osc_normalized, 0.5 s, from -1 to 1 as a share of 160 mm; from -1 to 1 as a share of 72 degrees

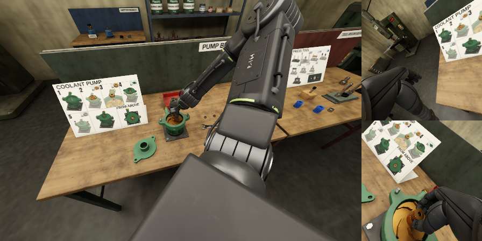R 388 -430 132, 4 7 -100, 91 -41 1, 19, tips 12 20 104, 21 52 105, 5 51 105, -9 35 48, -18 35 43. L 559 102 305, 0 0 -100, -100 0 0, 81, tips 13 10 103, 18 -89 104, 3 -90 105, -11 -90 102, -24 -88 86. Base. Head -56 48. Camera 98 -67 599, 38 -56 -74, -83 -56 0

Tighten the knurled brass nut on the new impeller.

[-0.004, -0.004, -0.008, 0.039, -0.042, -0.509, 0.90, -0.003, -0.012, 0.006, 0.000, 0.000, 0.000, 0.000, 0.009, 0.004, 0.001, 0.005, -0.006, 0.000, 0.000, 0.000, 0.000, 0.000, 0.000, 0.000, 0.000, 0.000, -1.00, 0.000, 0.000, 0.000, 0.000, 0.000, 0.000, 0.000, 0.000, 0.000, 0.000, 0.000, 0.000, 0.000, 0.000, 0.000, 0.000, 0.000, 0.000, 0.000, 0.000]
